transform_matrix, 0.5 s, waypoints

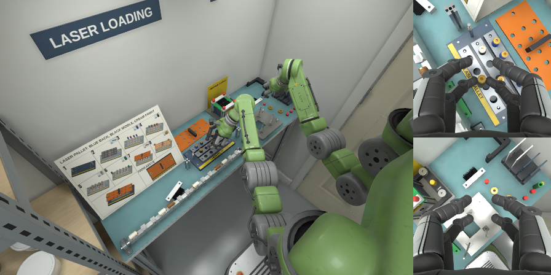R 594 -424 166, 39 -31 -87, -62 -78 0, 30, tips 19 -23 146, 18 23 147, -18 23 147, -18 -23 147. L 602 -31 71, 24 45 -86, 86 -50 -2, 30, tips 18 23 147, 18 -23 147, -18 -14 148, -18 14 148. Base. Camera 151 381 874, 48 -40 -78, -64 -77 0
right matrix: 0.678 -0.624 0.388 0.594 -0.538 -0.782 -0.315 -0.424 0.500 0.004 -0.866 0.166; gripper: 0.030; thumb: 0.019 -0.023 0.146; index: 0.018 0.023 0.147; middle: -0.018 0.023 0.147; ring: -0.018 -0.023 0.147
left matrix: 0.441 0.865 0.240 0.602 0.740 -0.502 0.447 -0.031 0.507 -0.019 -0.862 0.071; gripper: 0.030; thumb: 0.018 0.023 0.147; index: 0.018 -0.023 0.147; middle: -0.018 -0.014 0.148; ring: -0.018 0.014 0.148
base: 0.000 0.000 0.000

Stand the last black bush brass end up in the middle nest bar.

right matrix: 0.679 -0.623 0.388 0.594 -0.538 -0.782 -0.315 -0.423 0.500 0.005 -0.866 0.166; thumb: 0.019 -0.024 0.146
left matrix: 0.382 0.773 0.506 0.631 0.460 -0.634 0.622 -0.017 0.802 -0.005 -0.598 0.070; middle: -0.018 -0.008 0.145; ring: -0.018 0.008 0.146
